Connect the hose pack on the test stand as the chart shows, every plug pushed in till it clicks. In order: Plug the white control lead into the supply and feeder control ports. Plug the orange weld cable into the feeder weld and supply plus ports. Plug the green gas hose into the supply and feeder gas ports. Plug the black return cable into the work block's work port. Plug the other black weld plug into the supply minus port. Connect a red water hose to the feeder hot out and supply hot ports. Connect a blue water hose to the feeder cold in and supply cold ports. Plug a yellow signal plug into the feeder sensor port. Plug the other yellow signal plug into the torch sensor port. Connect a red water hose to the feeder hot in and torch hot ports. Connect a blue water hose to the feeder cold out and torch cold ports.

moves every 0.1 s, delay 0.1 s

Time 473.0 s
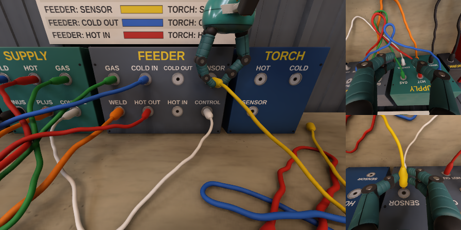C522 R525509321499599511400500496013t500484644i512514646m488515646e589442278 L426493293504598520402500519034t500526645i512475647m488475646e369438230 E500523

R500500508
R500500507
R500500506
R500499505
R500500505
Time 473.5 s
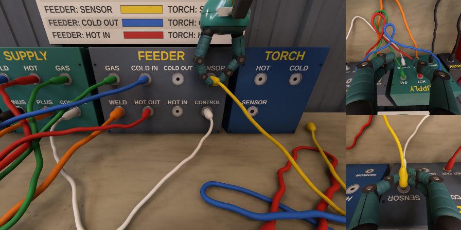C522 R525509326500599511400500497013t500484644i512514646m488515646e587443279 L426493293504598520402500519034t500526645i512475647m488475646e369438230 E500523

R500500504
Rt500524488i500480492m500479491
Rt500527485i500478490m500477489
Rt500530483i500476488m500475488
hold
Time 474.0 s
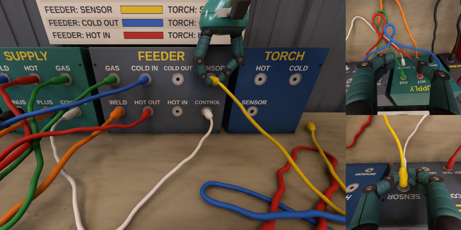C522 R525509327500599511400500497013t500485644i512514646m488514646e587443280 L426493293504598520402500519034t500526645i512475647m488475646e369438230 E500523

R500500505t500529483
R500500507
R500500508
R500500510
R500500512
